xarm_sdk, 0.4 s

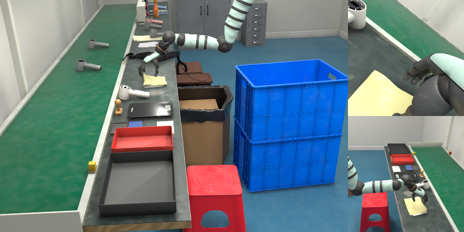R 563 18 53, 2 6 -100, 100 8 3, 64, tips 15 17 124, 25 94 126, 5 98 125, -15 98 122, -35 79 110. Base. Camera 463 2209 792, -1 -91 -42, -100 3 -4
arm.set_servo_cartesian([562.6, 18.0, 53.4, 178.3, -3.2, 94.8])
arm.set_gripper_position(564)
arm.move_thumb(14.8, 17.1, 124.4)
arm.move_index(24.8, 94.1, 125.6)
arm.move_middle(5.0, 97.6, 125.2)
arm.move_ring(-15.3, 97.8, 121.6)
arm.move_little(-34.8, 79.1, 109.6)
base.move(0.0, 0.0, 0.0)

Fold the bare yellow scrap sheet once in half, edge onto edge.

arm.set_servo_cartesian([565.7, 38.3, 61.3, 177.2, -2.3, 95.9])
arm.set_gripper_position(428)
arm.move_thumb(14.8, 16.7, 124.4)
arm.move_index(23.3, 78.1, 125.2)
arm.move_middle(5.0, 80.0, 125.2)
arm.move_ring(-13.7, 79.9, 121.6)
arm.move_little(-34.9, 77.4, 109.8)
base.move(0.0, -0.2, 0.0)
